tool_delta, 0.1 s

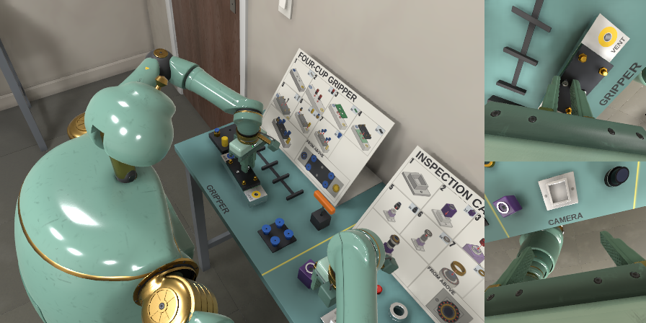R 184 832 372, -1 100 0, 50 0 -87, 110. L 18 969 882, 0 100 0, -71 0 -70, 19. Base. Camera 1828, 0 73 68, 100 0 0

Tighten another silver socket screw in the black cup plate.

R500500500 L501500501500500446500
